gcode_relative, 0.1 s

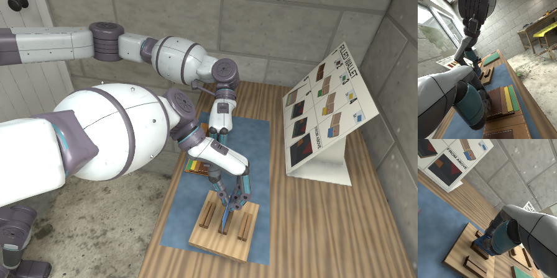R 893 -53 81, 12 -31 -94, 94 -26 20, 0, tips 22 51 153, 29 66 155, 6 67 154. L 863 145 30, -3 -34 -94, -2 94 -34, 0, tips 30 -54 100, 26 -61 154, 8 -54 94. Base. Camera 817 -443 632, 3 74 -67, 100 1 5

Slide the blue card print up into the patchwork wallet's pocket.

T1 G91 G1 X0.0 Y-0.1 Z4.1
